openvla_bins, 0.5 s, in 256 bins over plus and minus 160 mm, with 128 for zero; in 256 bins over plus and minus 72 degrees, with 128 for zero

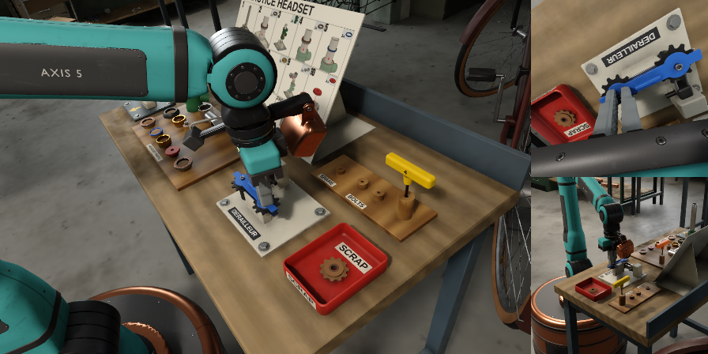R -1 31 607, 15 75 64, -30 -58 76, 7. Camera 1291, -15 -76 -64

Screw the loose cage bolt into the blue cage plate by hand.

128 128 127 145 207 195 0
